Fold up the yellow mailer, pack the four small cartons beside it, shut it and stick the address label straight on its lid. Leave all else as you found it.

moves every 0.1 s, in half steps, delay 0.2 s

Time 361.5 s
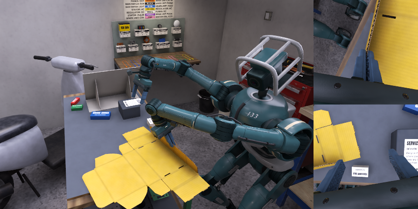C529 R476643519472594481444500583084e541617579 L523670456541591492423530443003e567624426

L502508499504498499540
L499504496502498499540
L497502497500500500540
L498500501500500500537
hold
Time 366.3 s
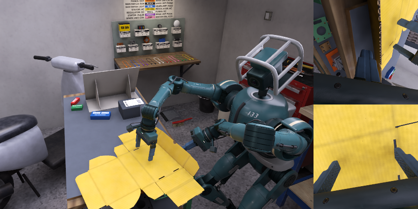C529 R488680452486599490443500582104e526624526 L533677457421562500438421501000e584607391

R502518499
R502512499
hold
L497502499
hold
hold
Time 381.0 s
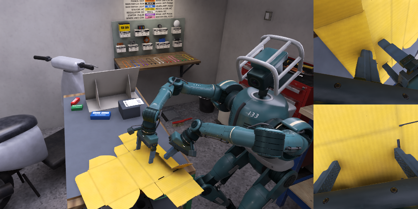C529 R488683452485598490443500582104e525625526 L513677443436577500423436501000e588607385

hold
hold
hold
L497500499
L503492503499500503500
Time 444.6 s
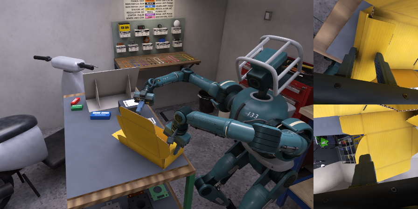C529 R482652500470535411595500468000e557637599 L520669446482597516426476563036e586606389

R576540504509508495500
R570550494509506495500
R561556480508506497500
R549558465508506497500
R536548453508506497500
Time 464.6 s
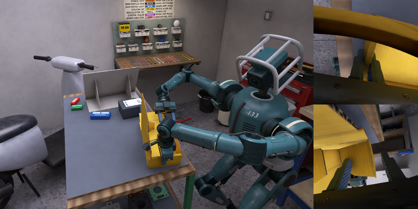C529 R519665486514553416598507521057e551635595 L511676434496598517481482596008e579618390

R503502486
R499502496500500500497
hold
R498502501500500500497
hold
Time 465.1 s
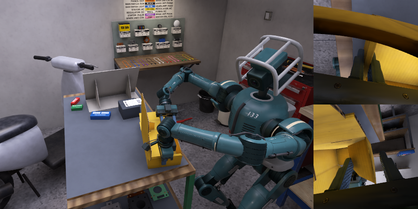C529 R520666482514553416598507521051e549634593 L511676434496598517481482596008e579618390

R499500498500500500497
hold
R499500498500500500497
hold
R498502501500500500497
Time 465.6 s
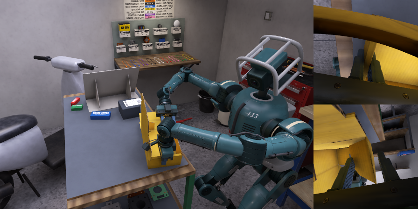C529 R520666482514553416598507521042e549634593 L511676434496598517481482596008e579618390

hold
R500500500500500500497
hold
R499500498500500500497
hold
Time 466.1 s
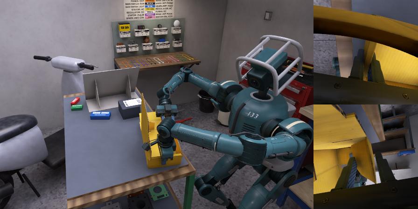C529 R520666482514553416598507521036e549634593 L511676434496598517481482596008e579618390

R498502501500500500497
hold
R498502501499500498497
hold
R499500498502500499497
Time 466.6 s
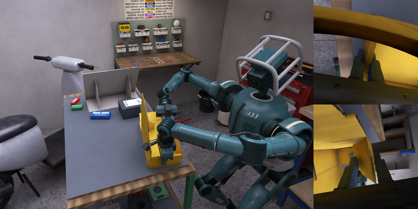C529 R519666482514552416598507520028e549634593 L511676434496598517481482597008e579618390

hold
R499500498500500500497
hold
R497502499500500500497
hold
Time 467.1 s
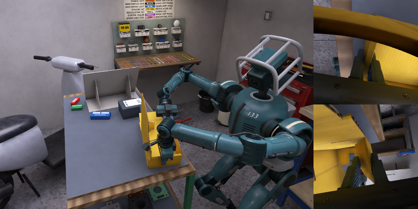C529 R520666482514553416598507521022e549634593 L511676434496598518481482596008e579618390

R496502499500500500497
hold
R495500498
hold
hold
hold
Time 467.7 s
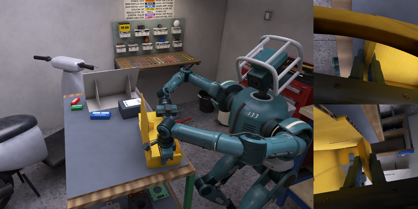C529 R520666482515553416598506521017e549634593 L511676434496598518480482596008e579618390

hold
R496500501500502500539
R498500505
R499500504500500500500
hold
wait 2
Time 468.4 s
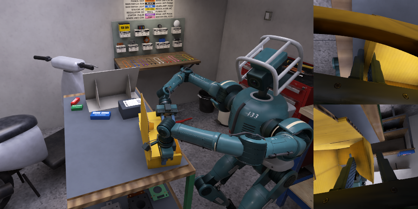C529 R519666483514553416598507521049e550634594 L511676434496598517480482596008e579618390

hold
hold
R495498521
R489494545
R484486567
R480480580503498501500
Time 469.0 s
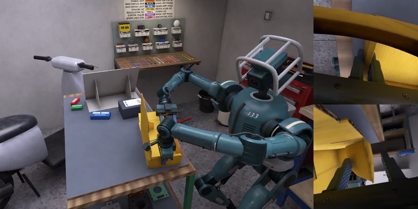C529 R519665486514553416598507521056e553636596 L511676434496598517480482596008e579618390

R477476578502494510500 L501514497502500499500
R476474568499486520460 L501514497504500501500
R474474558499482526460 L501514497504500501500
R474476552498480530460 L501514497504500501500
R476478545496480531460 L501512497504500501500
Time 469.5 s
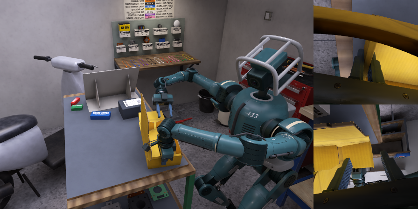C529 R513659506514554417595517527047e561638602 L511676434495598520480480596008e580619389

R477480536496480531467 L501512497504500501500
R480484528496480531500
R485488524496478531500 L501514497504500501500
R487490522498478529500 L501512497504500501500
R485490518498478529500 L501512497504500501500
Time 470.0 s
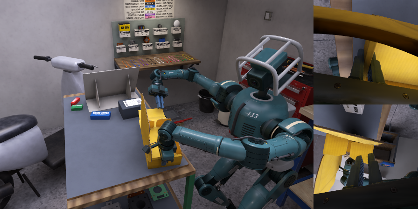C529 R507653517513555418578545543002e562638603 L511676434494597524481475595008e581620386

R485492518496478529500 L501512497504500501500
R487492517496480529500
R488494515496480529500
R488496513496478531500 L502512499500500500500
R488498515496478531500
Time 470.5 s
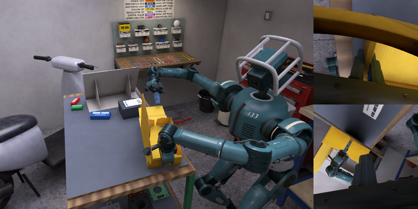C529 R504651523514556419552565555000e560637602 L511676433493596529481471594008e582621385

R489502517496478529500e497492497
R487508517495478527500
R487514517496478529500
R486524516496478529500
R491530510496478529500
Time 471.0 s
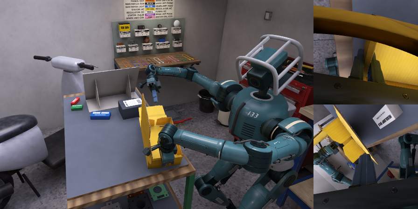C529 R501651527515557419519578559000e559637601 L511676433493595529481470593008e582621384

R497544491496480525500
R502552471497484520500
R507538461498490511500
R508516463
R504504477
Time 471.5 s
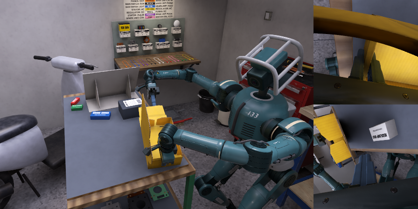C529 R500662525517557420490582557000e558638600 L511676433493595529481470594008e582621384

R501500491
hold
hold
R502494487498500501500 L502512499497500499500
R504486475496500499500 L500512500495500498500
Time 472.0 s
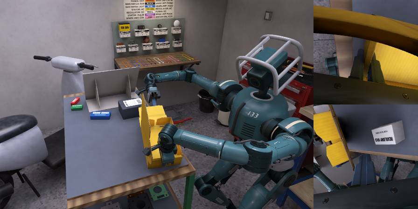C529 R501663521517558420489582556000e557638600 L511676433493595529481470594008e582621384

R504480475496500499500 L501512502491500499500
R503480478496500499500 L501512502490500497500
R504484477496500499500 L501512502488500496500
R506490475495500498514 L501512502486500497500
R504502475495500498510 L501512504482500496500
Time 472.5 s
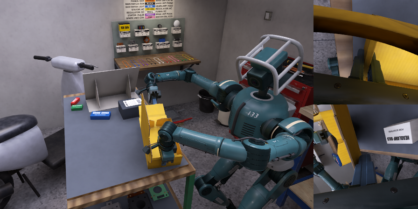C529 R502658514517554418489584553000e556637599 L511676434495597523480476595008e580620387

R504514475496500499523 L499512504479500495500
R504522475496500499500 L499512504482502496500
R505524473497500499528e496498495 L499514504483500495500
R504522471 L501514504486500497500
R504520469498500501522 L501514502488500496500
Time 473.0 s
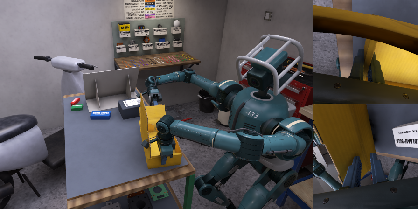C529 R504661508518551416490586550028e555638598 L511676435498600508480492598008e577617394

R506518468 L501514502490500497500
R506512464500500500508 L501514502493500498500
R509508454502500499500
R511506447504500501500 L500514506497502499500
R510506452511498500500
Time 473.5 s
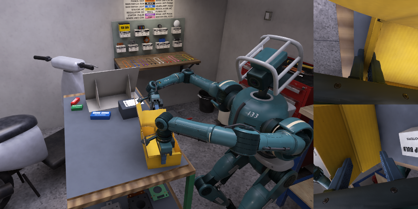C529 R505665500517550415490587549053e552638596 L510676434499600501479499598009e576616397

R505506466515500501500
R505504473518500504500e482478481
R506502468523500504503 Le496498508
R504502471527500505503
R503508478527500505492
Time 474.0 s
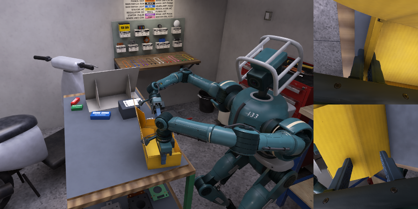C529 R507665492516561423488579560056e547633591 L510676434499600500480500598009e576615398

R503512484525500506500
R501512491523500504500
R501510496515500501500
hold
hold
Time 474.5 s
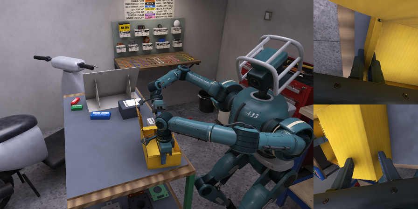C529 R507666488513576436485565575048e543628585 L510676435499600500480500598008e576615398

hold
R500506500510500503495 L502514506
R499510498520500503500 L503514503
R499514498525500504500
R499516498523500504496
R500516500525500504500
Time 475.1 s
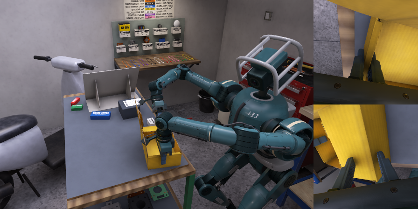C529 R507667488511582444484557581043e541624582 L510676435499600500480500598008e576615398

R499518498527500505495
R499518498525500504500
R499518498520500503500
R499514498513500502500
hold
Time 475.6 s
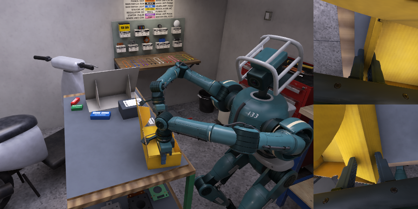C529 R507670488507593464482536591035e537619574 L510676435499600500480500598008e576615398

hold
hold
R499514498509500501494
R500518500518500504490
R499520498523500504500
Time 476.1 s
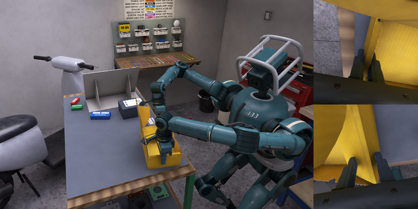C529 R507671489506595471481530594032e537618572 L510676435499600500480500598008e576615398

R499522496522500503490
R499524498522500503490
R501524496520500503490e491484465
R501524497516500503490
R499526498511500500494
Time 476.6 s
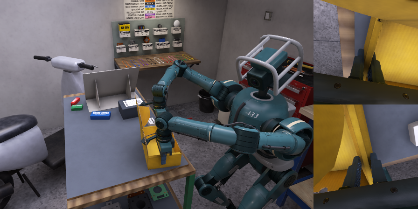C529 R507672490501600493480507598017e534612564 L510676435499600500480500598008e576615398

R499526498506500500500
hold
hold
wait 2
R500512500504502499500
R500502500504502499490
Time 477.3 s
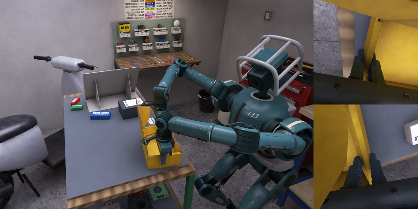C529 R507672490500600498480502598017e534611561 L510676435499600500480500598008e576615398

R499498503504500499500
R499496503
hold
R499502503504500499492
R498504501504500499493
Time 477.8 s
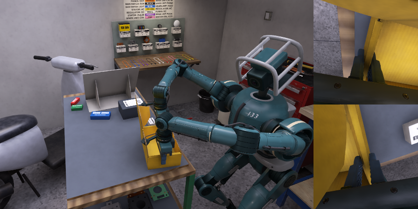C529 R507672491500600498480501598015e534611561 L510676434499600500480500598008e576615398

R499504503504500499493
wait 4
R501504496504502499515
R501506491
R501516491504500499500
R499528498
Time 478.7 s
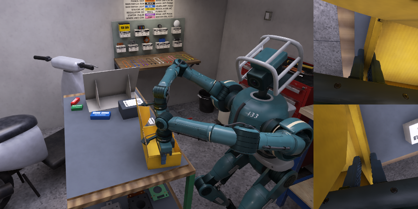C529 R507672490500600499481501598028e534611560 L510676435499600500480500598008e576615398

R499534503
R499532503500500500490
R498520505500500500491
R499506509500500500485
R498504511
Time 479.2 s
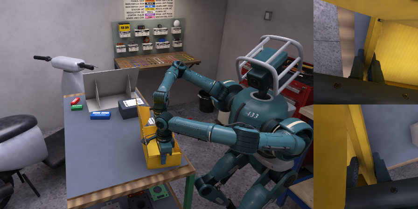C529 R507679490500600499480501598025e533613560 L510676435499600500480500598008e576615398

R497502514e503492503
hold
hold
hold
R498506507504502501495
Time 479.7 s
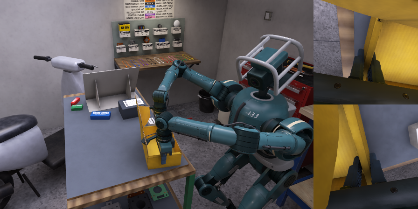C529 R507678491500600498480502598017e533613562 L510676435499600500480500598008e576615398

hold
hold
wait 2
R498504505504500499490
R499504503
hold
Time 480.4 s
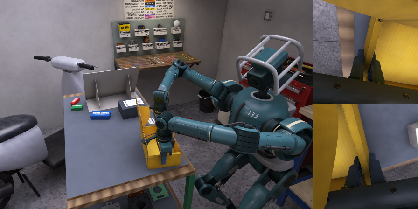C529 R507678491500600498480502598013e533613562 L510676435499600500480500598008e576615398

hold
hold
R501508496
R501512496
R501516496
R501518496
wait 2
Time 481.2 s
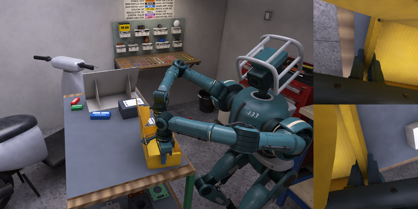C529 R507678492500600500480500598009e533612561 L511676435499600500480500598008e576615398

R500510500 L503508501
R501502502499502498524 L503504501501502497524
L504502501
R500500500
R499496498
L500500500
hold
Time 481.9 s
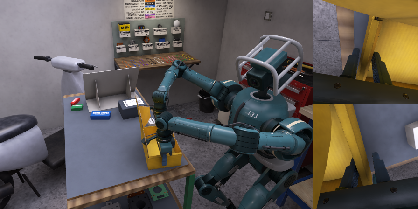C529 R507678492500600500481500598033e533613561 L511676435500600500481500598033e576615398

hold
hold
R501480502 L500504500498498501496
R501458502 L500506500
R501436497498500505500 L500504500500498500496
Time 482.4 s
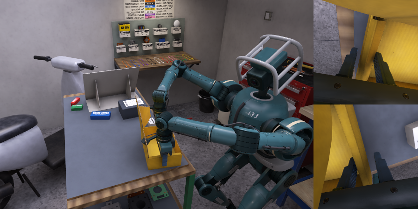C529 R507678492501600500481500598033e534612561 L511676435500600500481500598032e576615398

R507426489498498511496
R519438476495498521500e522464501 L500500500500500500496
R529460464493498528496
R531480461493498532500 L500500500500500500496
R525494463493498532496
